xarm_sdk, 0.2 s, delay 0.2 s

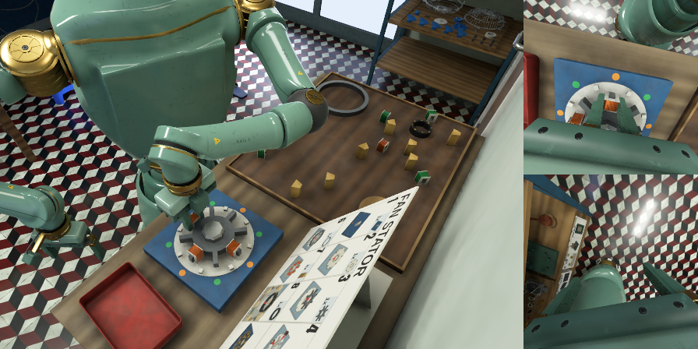R 247 -349 664, 0 0 -100, -50 -87 0, 110. L 434 -73 870, -1 1 -100, -38 93 1, 23. Base. Camera 863 -155 1491, -57 33 -75, 48 88 1
right.set_servo_cartesian([246.8, -349.5, 663.8, 180.0, 0.2, -29.8])
right.set_gripper_position(850)
left.set_servo_cartesian([434.1, -73.4, 870.2, 179.5, -0.2, -157.8])
left.set_gripper_position(176)
base.move(0.0, 0.0, 0.0)

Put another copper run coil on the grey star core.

right.set_servo_cartesian([246.9, -349.5, 663.6, 180.0, 0.2, -29.8])
left.set_servo_cartesian([434.5, -73.5, 870.3, 179.6, -0.3, -157.8])
left.set_gripper_position(100)
base.move(0.2, -0.1, 0.0)
